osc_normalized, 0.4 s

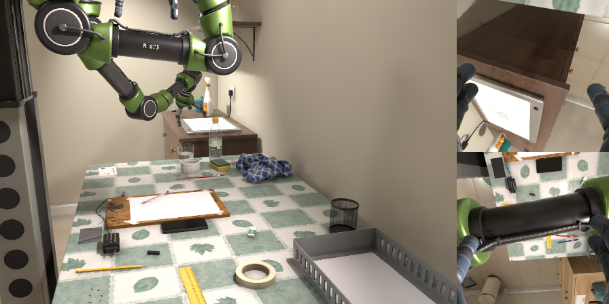R 273 -200 633, -1 1 -100, 100 -1 -1, 118, tips 0 -69 146, 12 67 147, -12 67 147. L 531 685 200, 34 35 -87, -94 5 -35, 118, tips 0 68 146, 12 -67 147, -12 -67 147. Camera 201 -1233 552, 25 93 -26, 97 -26 0

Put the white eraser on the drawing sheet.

[0.002, 0.042, -0.227, 0.189, 0.195, -0.262, -0.34, 0.000, 0.077, 0.001, 0.000, -0.078, 0.001, 0.000, -0.078, 0.001, -0.049, -0.133, -0.098, 0.059, -0.241, 0.253, -0.34, 0.000, -0.078, 0.003, 0.000, 0.080, 0.002, 0.000, 0.080, 0.002]
